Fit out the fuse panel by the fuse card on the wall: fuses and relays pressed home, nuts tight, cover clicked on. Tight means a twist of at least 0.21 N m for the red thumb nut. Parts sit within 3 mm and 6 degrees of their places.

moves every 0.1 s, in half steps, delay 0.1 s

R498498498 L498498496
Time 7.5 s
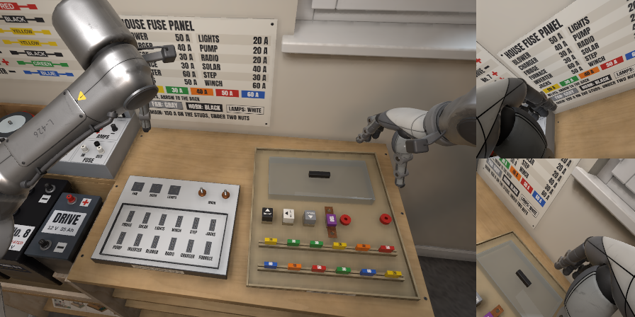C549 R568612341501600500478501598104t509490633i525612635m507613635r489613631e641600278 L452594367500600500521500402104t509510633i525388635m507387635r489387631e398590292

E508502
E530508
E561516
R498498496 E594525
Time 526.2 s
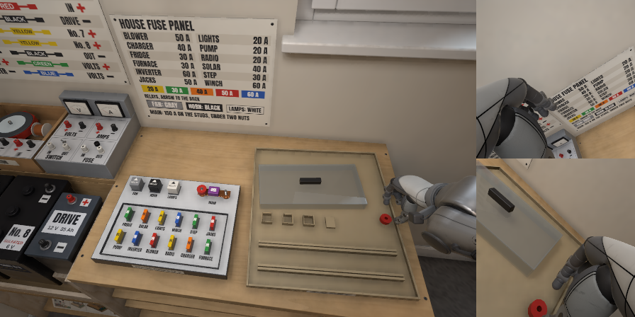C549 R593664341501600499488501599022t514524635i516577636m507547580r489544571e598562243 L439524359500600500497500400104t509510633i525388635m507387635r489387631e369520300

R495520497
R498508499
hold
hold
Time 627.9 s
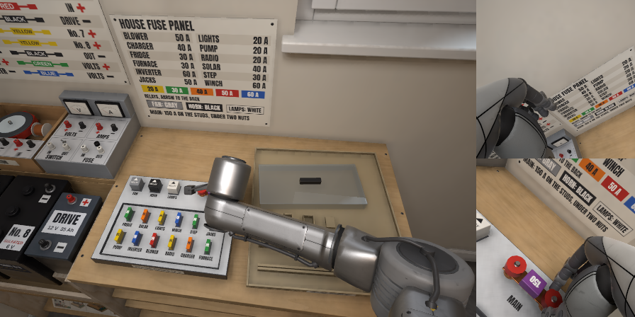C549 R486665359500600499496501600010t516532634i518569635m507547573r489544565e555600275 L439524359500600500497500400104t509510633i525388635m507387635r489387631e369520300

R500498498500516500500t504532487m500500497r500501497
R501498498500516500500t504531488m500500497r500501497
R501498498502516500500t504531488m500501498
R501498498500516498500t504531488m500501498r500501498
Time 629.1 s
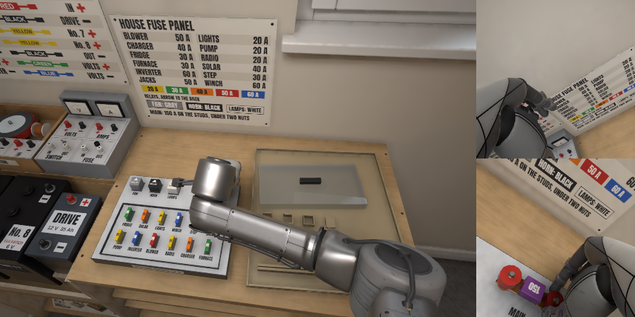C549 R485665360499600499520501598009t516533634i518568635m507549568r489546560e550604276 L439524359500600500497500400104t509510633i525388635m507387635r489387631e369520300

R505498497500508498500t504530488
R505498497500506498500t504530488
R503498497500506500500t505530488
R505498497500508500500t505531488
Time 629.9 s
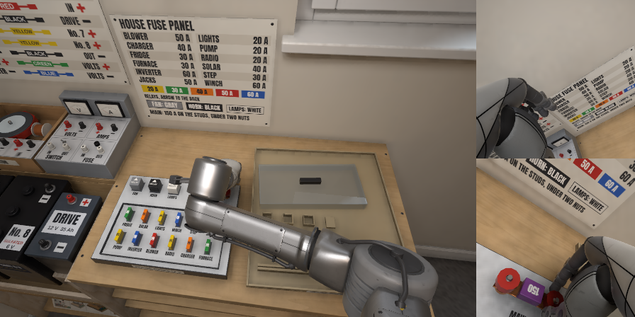C549 R485665360500600499528501596009t516533634i518568635m507549568r489546560e548605276 L439524359500600500497500400104t509510633i525388635m507387635r489387631e369520300

R505498497500506500500t505530488
R505498497500506500500t505530488
R505498497500506500500t505531488
R503498495500508498500t505531488
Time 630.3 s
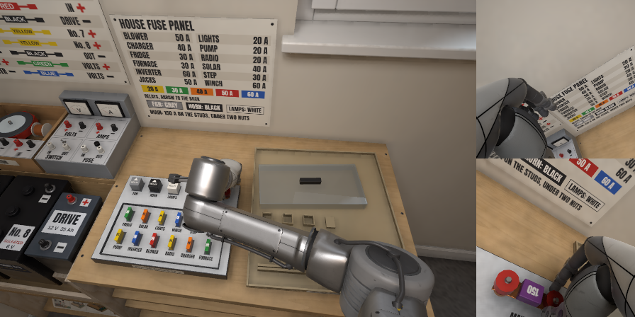C549 R485665360499600499531501595009t516533634i518568635m507549568r489546560e547605276 L439524359500600500497500400104t509510633i525388635m507387635r489387631e369520300

R503498495500508498500
R503498497500506500500
R503498495500506500500
R503498495500506500500
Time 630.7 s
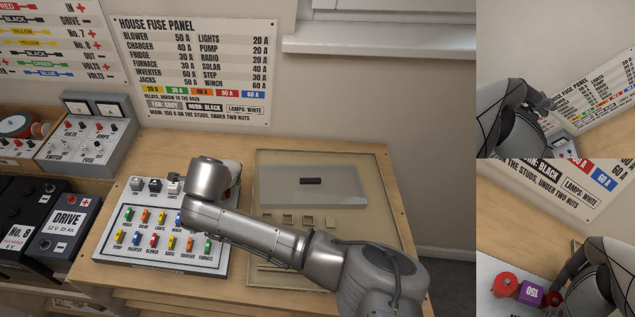C549 R486665360499600499535501594010t516532634i518568635m507549568r489546560e546606276 L439524359500600500497500400104t509510633i525388635m507387635r489387631e369520300

R503498495500508500500
R503498497500510500500
R501498498500514498500
R501498496500516498500
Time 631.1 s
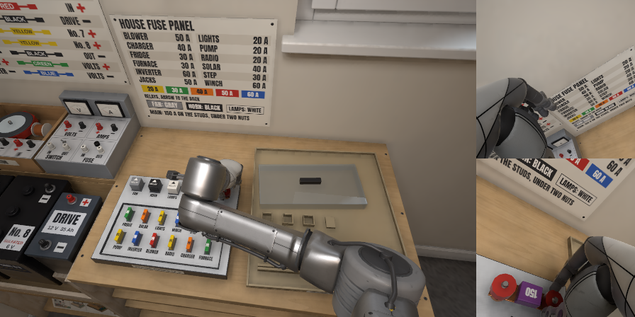C549 R486665360499600499541501591010t516532634i518568635m507549568r489546560e544607276 L439524359500600500497500400104t509510633i525388635m507387635r489387631e369520300

R501498496500516500500
R501498496500512500500
R501498496500510500500
R501498496500508500500
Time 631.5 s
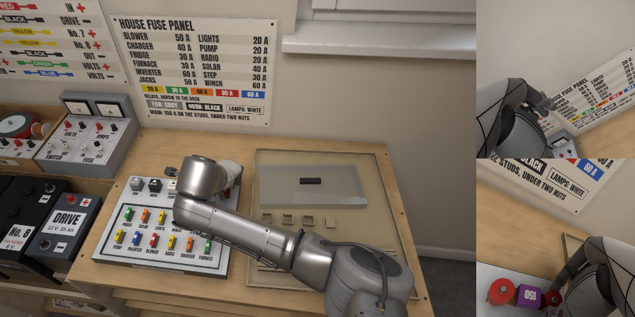C549 R486665360499600499549501587009t516533634i518568635m507549568r489546560e542608277 L439524359500600500497500400104t509510633i525388635m507387635r489387631e369520300

R501498496500506500500
R499498496500506500500
R499498496500506500500
R499498496500506500500
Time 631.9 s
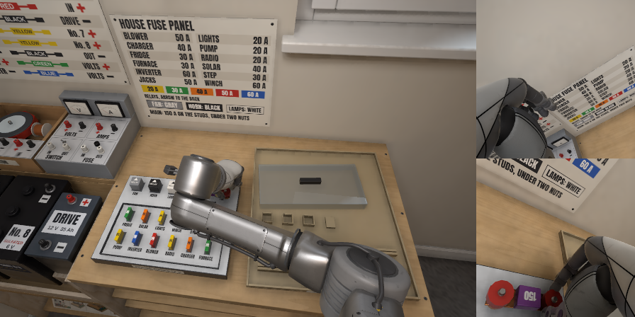C549 R486665360499600499553501585009t516533634i518568635m507549568r489546560e540608277 L439524359500600500497500400104t509510633i525388635m507387635r489387631e369520300

R499498496500506500500e489494507
R499498496500508500500
hold
R499498496500506500500
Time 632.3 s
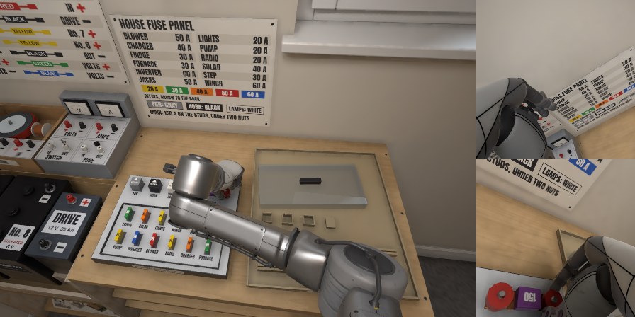C549 R486665360499600499556501583009t516533634i518568635m507549568r489546560e539608277 L439524359500600500497500400104t509510633i525388635m507387635r489387631e369520300

R499498496500506500500
hold
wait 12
Rt507531487i504471487
hold
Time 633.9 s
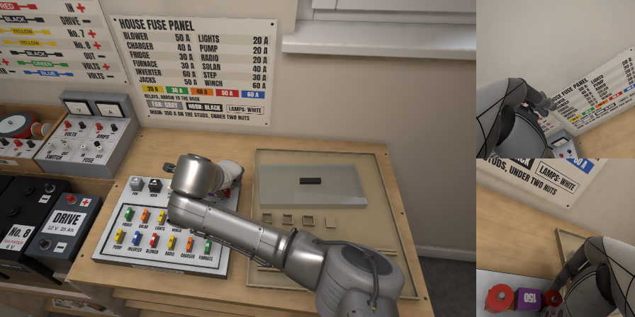C549 R486665360499600500558501582009t516533634i518568635m507549568r489546560e539608277 L439524359500600500497500400104t509510633i525388635m507387635r489387631e369520300

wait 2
Rt504521493i502480493
R499500496t501505499i500495499
Rt500499500i501500500
R501496496i501501500
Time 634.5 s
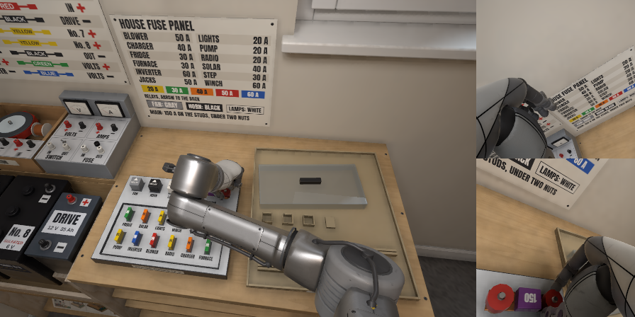C549 R486665360499600500558501582011t515532634i517569635m507549568r489546560e539608277 L439524359500600500497500400104t509510633i525388635m507387635r489387631e369520300

R501490496t500499500
R500482498t500499500i500500499
R500470498500502500500t500496500i500502500
R500462500t499494500i499506500m500499505r500498504
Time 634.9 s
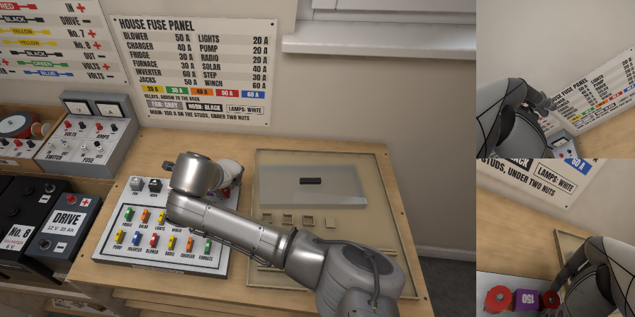C549 R486662360499600499558501581013t515530634i518571635m507549568r489546560e539608278 L439524359500600500497500400104t509510633i525388635m507387635r489387631e369520300

R500460500m500499506r500497507
R498462500i499503500m500500506r500497507
R500476498m500500507r500499506
R500490498r500500504
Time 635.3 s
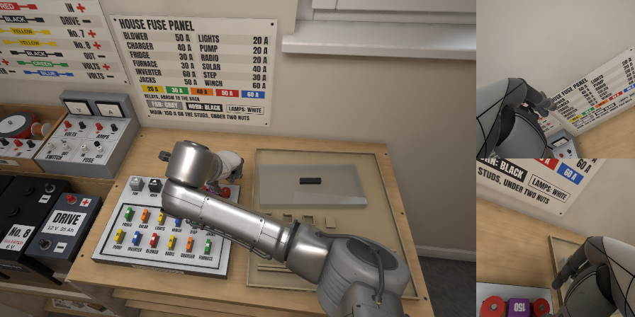C549 R486655360499600500559501581021t514525634i517577635m507548574r489543567e539606279 L439524359500600500497500400104t509510633i525388635m507387635r489387631e369520300

Rm500499505
Rr500500502
hold
Rt499496501i500505501m499500505
Rt498486502i501513502m498505523
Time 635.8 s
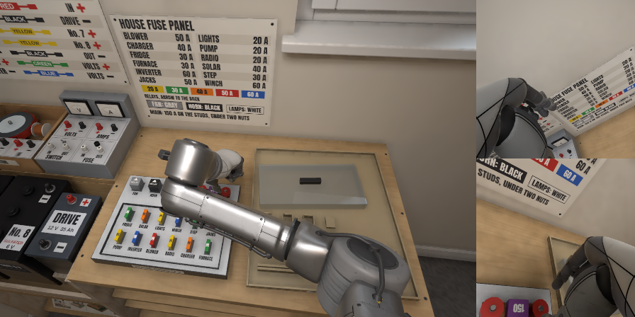C549 R486654360499600499559501581021t514525634i517577635m507547580r489543571e539605279 L439524359500600500497500400104t509510633i525388635m507387635r489387631e369520300

Rt496474501i503526501m498529546
Rt495471499i506525500m500554548
Rt497478497i507520498m501554531
Ri506511498m501537510
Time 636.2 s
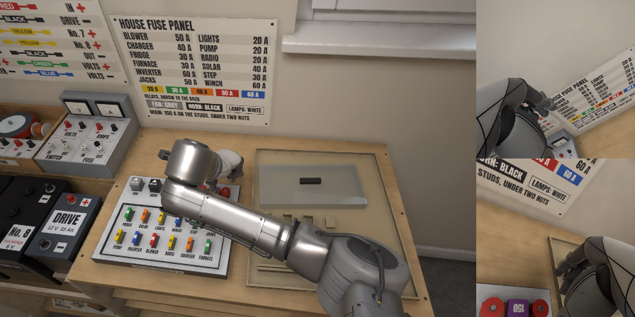C549 R486654360499600499559501581081t510497635i521605637m506584632r489543571e539605279 L439524359500600500497500400104t509510633i525388635m507387635r489387631e369520300

Rm501519500
Rm501509499
R501498498t500502501i501500500m500503500
R508494500500496498500i500499500
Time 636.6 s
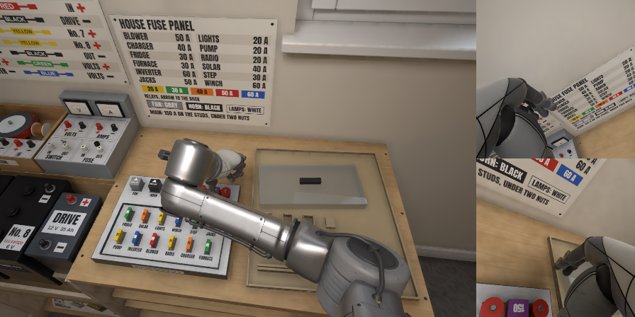C549 R486654360499600499559501581104t509489633i526611635m507612635r489543571e539605279 L439524359500600500497500400104t509510633i525388635m507387635r489387631e369520300

R518490499500492498500t501504501i499500500m500498500
R533484502500488498500t501504501i500498500m500496500e535482499
R549484504500484498500t501505500i500498499m500495500
R557488504500480500500i500494499m500495500
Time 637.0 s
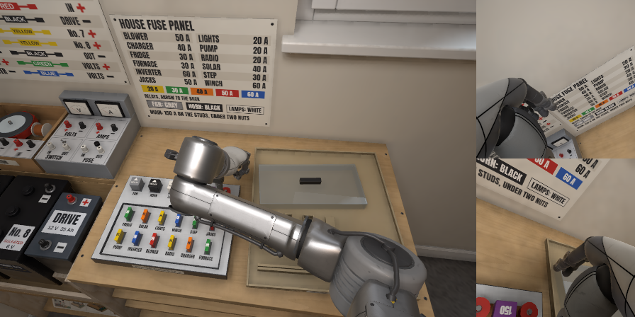C549 R491652360501600499553500585097t509494634i525606637m507609635r489543571e544604279 L439524359500600500497500400104t509510633i525388635m507387635r489387631e369520300

R561494505500478500500t501504500i500496499m500495500
R566496508500478500500t501506500i500498498m500493500e559476481
R568498510500476500500i501496499
R570500509500474500500t501507500i500493499m500493500
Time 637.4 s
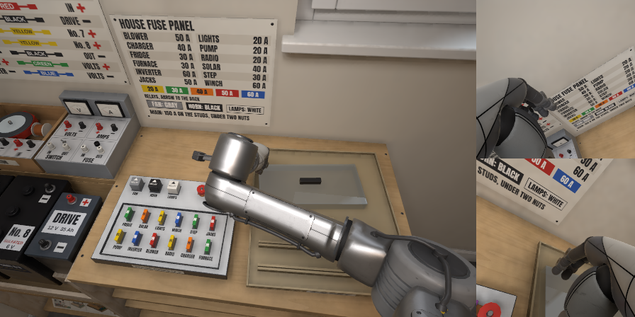C549 R505652362502600499539501592084t510501634i525600636m507602636r489543571e556599275 L439524359500600500497500400104t509510633i525388635m507387635r489387631e369520300

R572500509500474502500t501508500i500490500m500492500
R574500508500474502500t502510500i500490500m500490500
R572500507500476502500t502510500i500495500m500489500e546470478
R568498510500478500500t502510500i500496500m500489500
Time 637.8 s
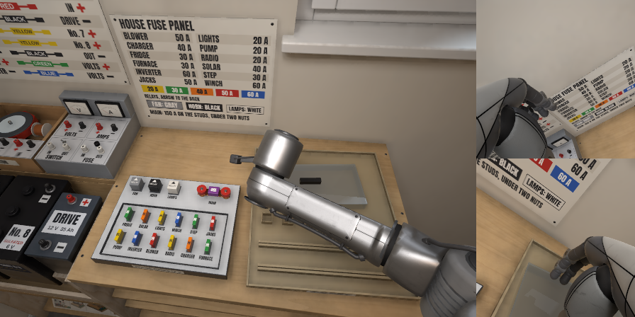C549 R520652364501600499520501598063t512511634i526589636m507591636r489543571e569594269 L439524359500600500497500400104t509510633i525388635m507387635r489387631e369520300

R565498510502480500500t501509500i500495500m500495500
R560498510502482501500t501508500m500495500
R555500507500486502500t500503500i500495500m500495500
R546502503500490500500t500503500i500495500m500495500
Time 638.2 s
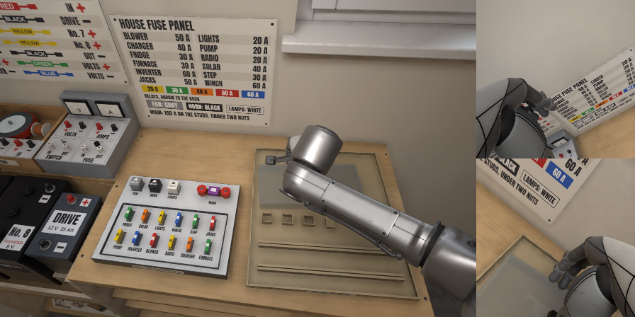C549 R534652367501600499506500600046t514521634i526584636m507583636r489543571e577588265 L439524359500600500497500400104t509510633i525388635m507387635r489387631e369520300

R538502503t500503500i500495500m500494500
R536510503500498500500t501504500i500495500m500495500
R532518502t501504500i500495500m500496500
R525526500t500500499i500499500m500499500
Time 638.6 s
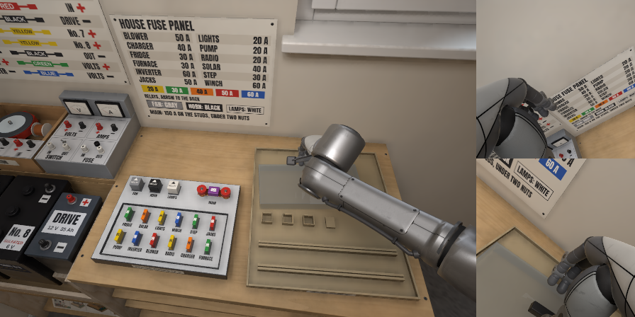C549 R542655368501600499502501600036t514525634i525578636m507575636r489543571e580586263 L439524359500600500497500400104t509510633i525388635m507387635r489387631e369520300

R518528499t500506499i500496499m500496499r500500499
R510528499t500501500i500498500m500499500r500501500
R504524499m500498499e489510505
R499520496t500507499i500495500m500496499r500500498
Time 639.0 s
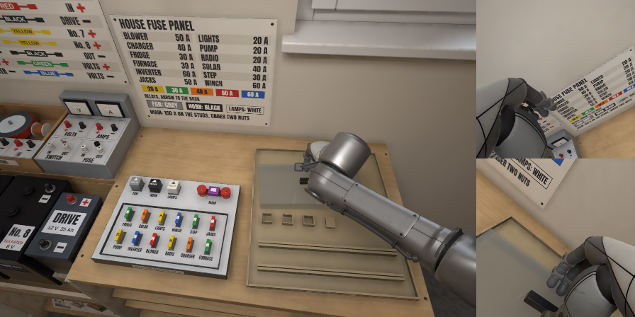C549 R546661368501600499502501600029t515528634i525574635m506573635r489544571e579589262 L440524359500600500497500400104t509510633i525388635m507387635r489387631e369520300

R499516496t500499500i500499500m500501500r500499500
R499510496t500499501r500500501
R497506497
Ri500501500
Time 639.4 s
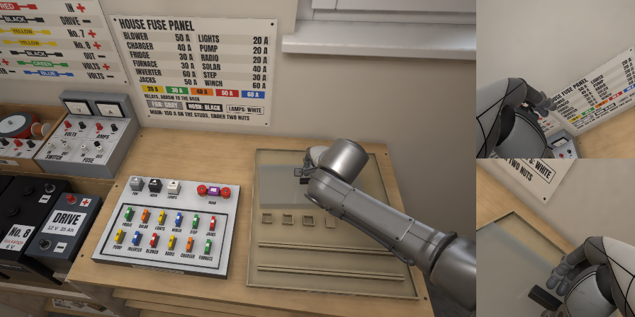C549 R546664368501600499502501600029t515528634i525573635m507573635r489543571e578590262 L439524359500600500497500400104t509510633i525388635m507387635r489387631e369520300

hold
hold
R500500498t501504499i500496500m500497500
R498502499502500500500t501505499i500499500m500499500r500500499
Rt501510498i500496499m500497499r500500498
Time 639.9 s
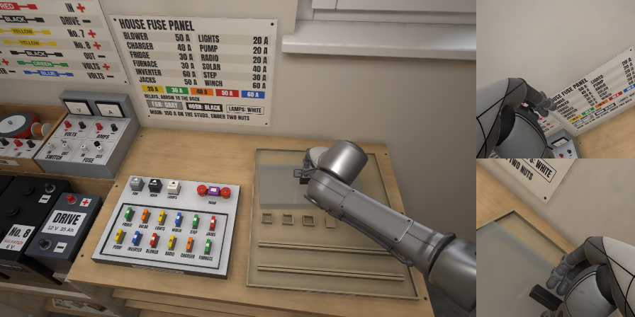C549 R546665368501600499502501600027t515529634i526572635m507572635r489544572e578591262 L439524359500600500497500400104t509510633i525388635m507387635r489387631e369520300

Rt500502500i500498500m500498500r500499500
Rt500502500i500496500m500496500
Rt500500501r500500501
Rt500502500i500495500m500496500
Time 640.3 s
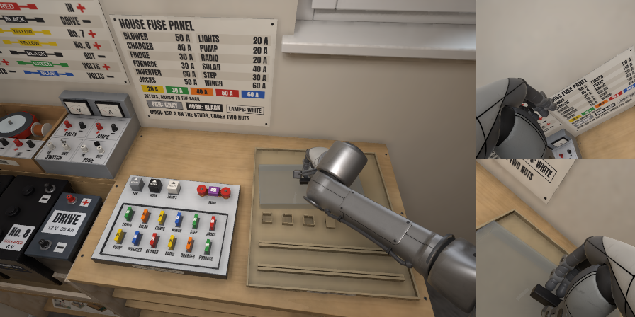C549 R546666368501600500502500600019t516534634i526568635m506569635r489543571e578591262 L440524359500600500497500400104t509510633i525388635m507387635r489387631e369520300

Rt500503500i500496500m500496500
Rt501503500i500495500m500496500
Rt500503500i500497500m500496500
Rt500499500i500501500m500496500
Rt500503499i499497499m500499499
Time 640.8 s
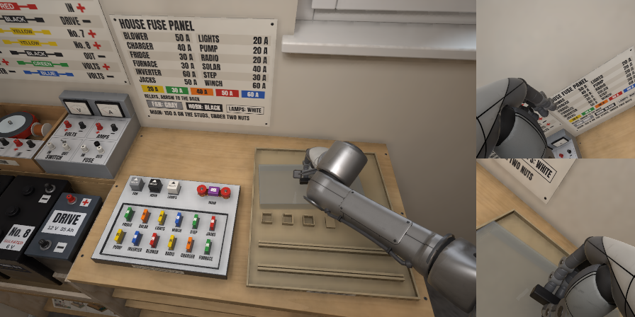C549 R546665368501600500502500600012t516536634i526564636m507564636r489544572e578591262 L439524359500600500497500400104t509510633i525388635m507387635r489387631e369520300

Rt501510497i499494498m500496498r500500497
Rt502517495i499491497m500494497
Rt501516495m500493497r500500497
Rt501516495i498491497r500500497
Rt501515495m499493497r500500497
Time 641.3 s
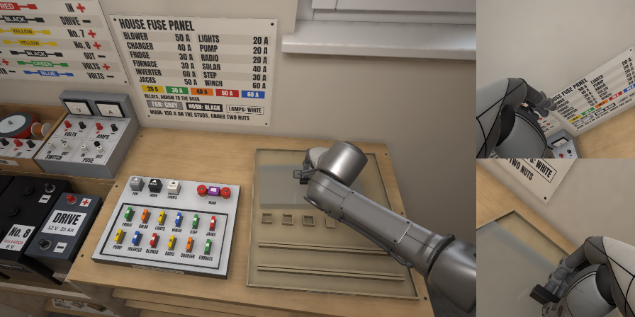C549 R546666368501600500502500600009t516538634i526563635m507563635r489544568e578591261 L440524359500600500497500400104t509510633i525388635m507387635r489387631e369520300

Rt501515495r500500497
Rt501516495r500501497
Rt501516495r500501497
Rt501516495r500501497
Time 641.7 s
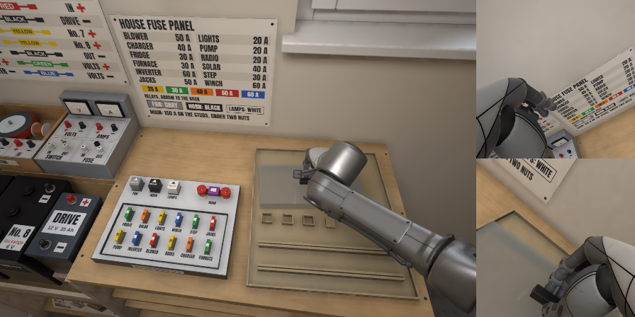C549 R546666368501600500502500600009t516538634i525563635m506563635r489544564e578591262 L439524359500600500497500400104t509510633i525388635m507387635r489387631e369520300

R500496498t501516495r500501497
R498494499t501515495
R498488499t501515494r500501498
R498480499t501515494r500501499
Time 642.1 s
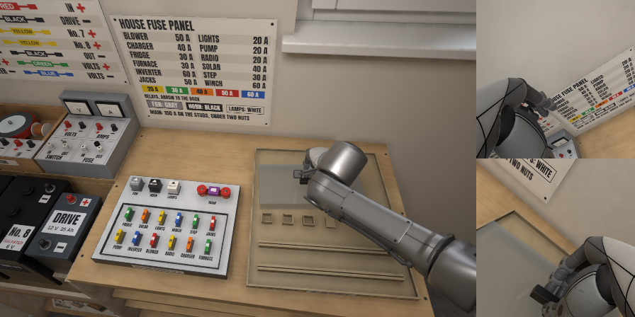C549 R546665368501600500502500600009t516538634i525563635m506563635r489545561e578591262 L440524359500600500497500400104t509510633i525388635m507387635r489387631e369520300

R497476497t501515495
R497474497t501515495
R497470497t501515495
R497468497t501516495
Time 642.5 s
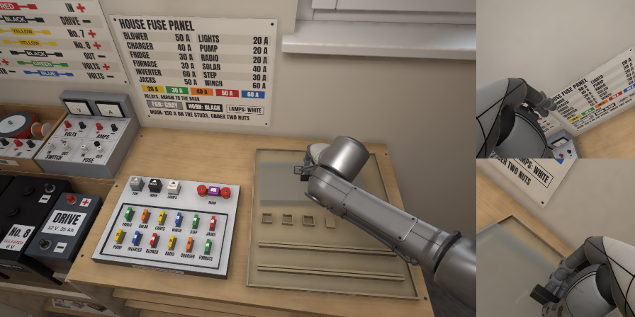C549 R546661368501600500502500600009t516538634i525563635m506563635r489546560e579589261 L440524359500600500497500400104t509510633i525388635m507387635r489387631e369520300

R495464497t501515495
R493460498t500515495
R486454495t500515495
R483454492t500515495
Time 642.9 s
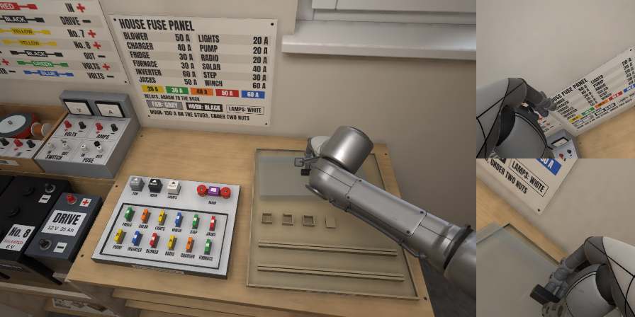C549 R545654368501600500502500600009t516538634i525563635m506563635r489546560e581586261 L440524359500600500497500400104t509510633i525388635m507387635r489387631e369520300

R479458491t500515495
R474464488t500515495e501484510
R461468485498502500500t500515495
R450470482t500515495
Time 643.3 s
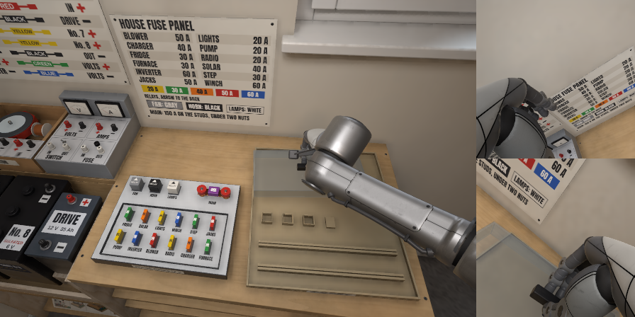C549 R541646366501600500502500600009t516538634i525563635m506563635r489546560e582582261 L440524359500600500497500400104t509510633i525388635m507387635r489387631e369520300

R443476479t500515495
R443484477500502500500t500515495
R440492476t500515495
R438496474500502500500t500515495
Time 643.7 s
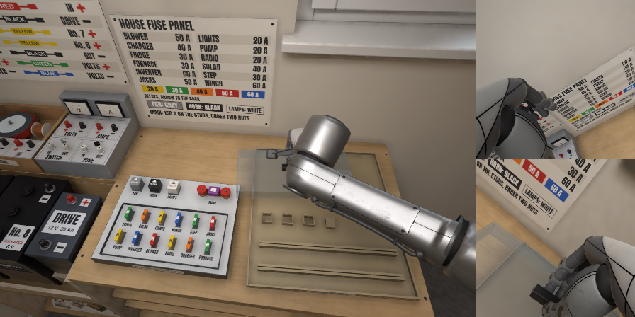C549 R529643362501600500504500600009t516538634i525563635m506563635r489546560e581583263 L439524359500600500497500400104t509510633i525388635m507387635r489387631e369520300

R437498473t500515495e478512518
R437498471498502499500t500515495
R435496471500504498500t500515495
R432498470t500515495
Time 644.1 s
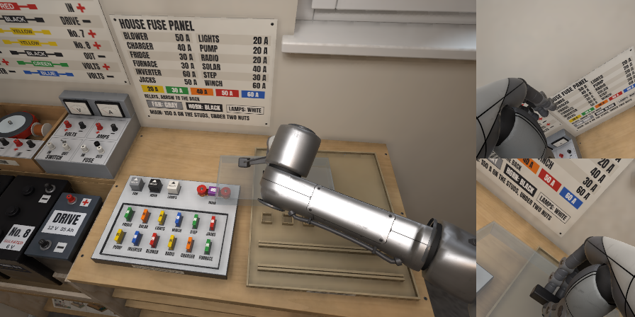C549 R516643357501600499506501600009t516538634i525563635m506563635r489546560e577586265 L440524359500600500497500400104t509510633i525388635m507387635r489387631e369520300

R431496472500502500500t499515495
R428496475498502500500t499515495
R424496476498502500500t499515495e458518529
R423496474500502500500t499515495
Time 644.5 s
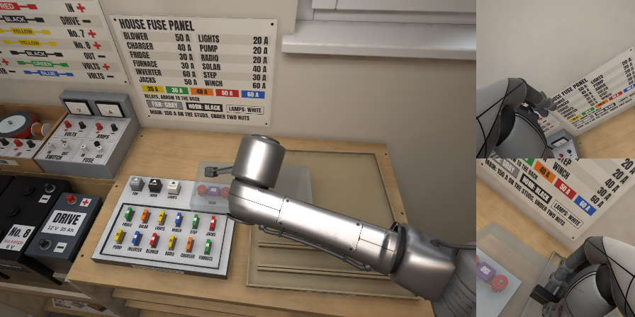C549 R502643352501600499508501600009t516538634i525563635m506563635r489546560e571591269 L439524359500600500497500400104t509510633i525388635m507387635r489387631e369520300

R427496471500502500500t499515495
R429496471500502500500t499515495
R431496470500502500500t499515495e453516524
R431496472500502500500t499515495
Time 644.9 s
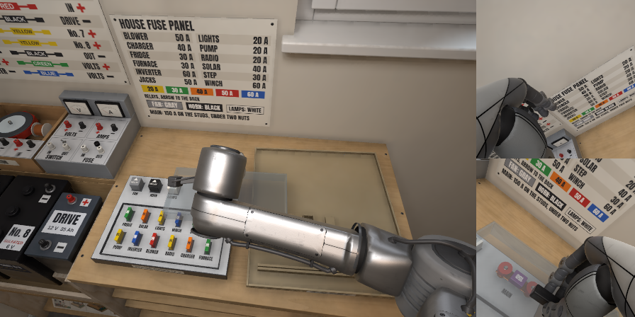C549 R486643346501600499509501600009t516538634i525563635m506563635r489546560e562596273 L439524359500600500497500400104t509510633i525388635m507387635r489387631e369520300

R433498472500502500500t499515495
R435498473500502500500t499515495
R438498474500502500500t499515495e450512521
R442498475t499515495
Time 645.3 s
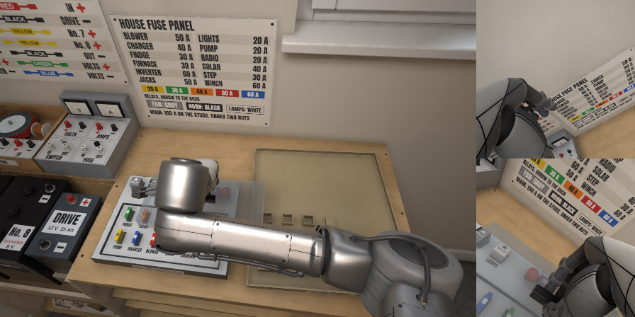C549 R472643341501600499511500599009t516538634i525563635m506563635r489546560e552600277 L439524359500600500497500400104t509510633i525388635m507387635r489387631e369520300

R445498477500502500500t499515495
R449498478t499515495
R454498481t499515495
R458498482500502500500t498515495
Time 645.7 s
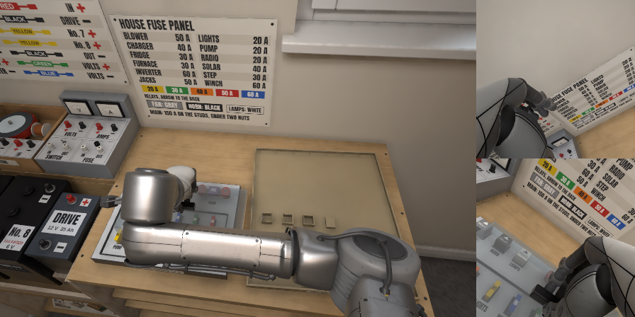C549 R461643336501600499512500599009t516538634i525563635m506563635r489546560e543602280 L439524359500600500497500400104t509510633i525388635m507387635r489387631e369520300

R461500483t498515495e464504511
R465502484t498515495
R467508486t498515495
R469512485t498515495
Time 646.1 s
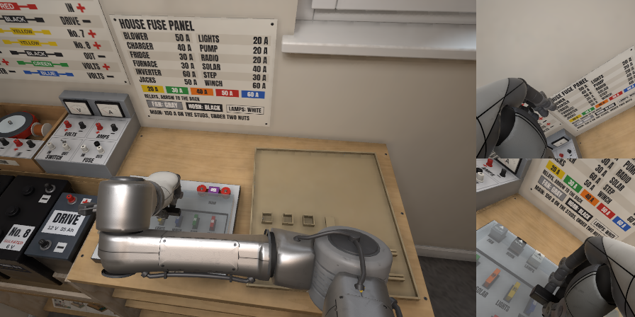C549 R453644333501600499513501599009t516538634i525563635m506563635r489546560e535604282 L439524359500600500497500400104t509510633i525388635m507387635r489387631e369520300

R474516486t498515495
R481518488t498515495
R490518492t498515495
R495518495t498515495
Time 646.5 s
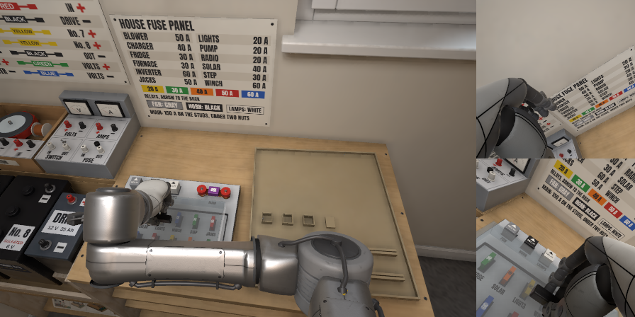C549 R448648331501600499513501599009t516538634i525563635m506563635r489546560e530607282 L439524359500600500497500400104t509510633i525388635m507387635r489387631e369520300

R499516496t498515495
R501516498t498515495
R501510498t498515495
R500504498t498515495
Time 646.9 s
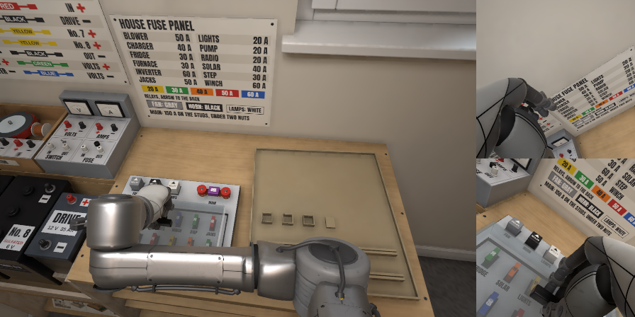C549 R447652331501600499513501599009t516538634i525563635m506563635r489546560e530609280 L439524359500600500497500400104t509510633i525388635m507387635r489387631e369520300

Rt498515495i499492497
Rt498515495
R501496498t497515495
Rt497515495
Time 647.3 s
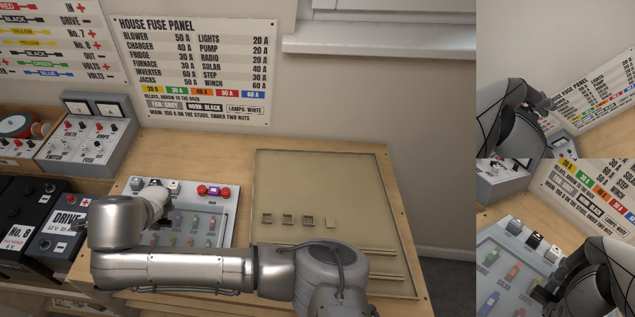C549 R447653331501600499513501599009t516538634i526563635m506563635r489546560e530609280 L439524359500600500497500400104t509510633i525388635m507387635r489387631e369520300

Rt497515494
Rt497515494
Rt497515494
Rt497515495
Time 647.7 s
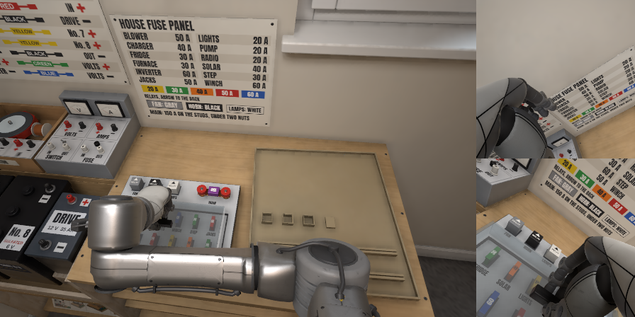C549 R447653331501600499513501599009t516538633i526563635m506563635r489546560e530609280 L439524359500600500497500400104t509510633i525388635m507387635r489387631e369520300

Rt497515495
R501500498501502498500t497515495e499492504
R501502498t497515495
R502504500t497515495
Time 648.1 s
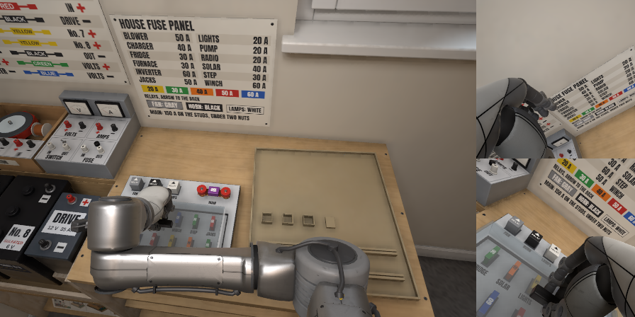C549 R447653331502600500514500599009t516537633i526563635m506563635r489546560e530609280 L439524359500600500497500400104t509510633i525388635m507387635r489387631e369520300

R502506500502500500500t497515495
R504506499504500499500t497515495m500494497
R503506497t497515495
R501506498t497515495
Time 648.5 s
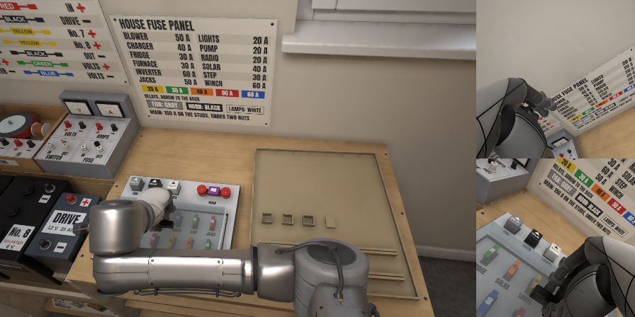C549 R448655332502600501514498599009t516537633i526563635m506563635r489546560e530609280 L439524359500600500497500400104t509510633i525388635m507387635r489387631e369520300

R501504498t497515495
R501504498t497515495
R501502498t497515495
R500502498t497515495
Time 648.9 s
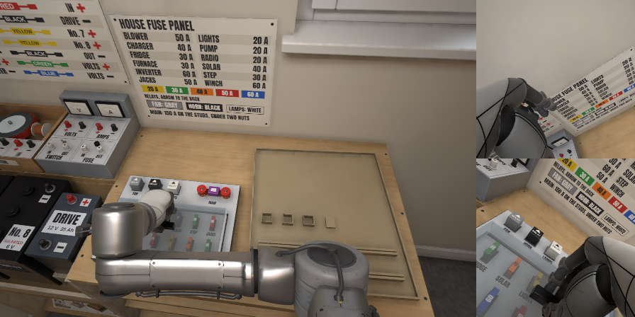C549 R448657331503600501514498599009t516537634i526563635m507563635r489546560e530610279 L439524359500600500497500400104t509510633i525388635m507387635r489387631e369520300

Rt497515495
R501500498t497515495
R501502498t497515495
R501502498t497515495
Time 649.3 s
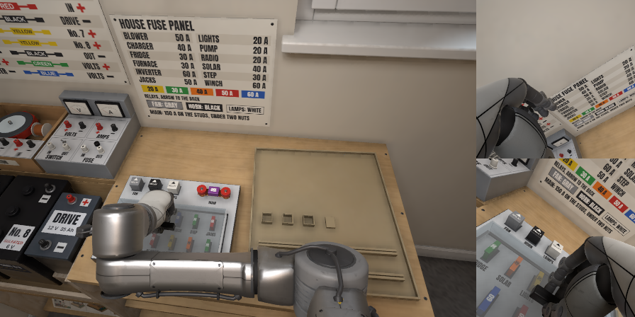C549 R448657332502600501514498599009t516537634i526563635m507563635r489546560e530610279 L439524359500600500497500400104t509510633i525388635m507387635r489387631e369520300

R500502498t497515495
R501502498t497515495
R501502498t497515495
R500500498t497515495
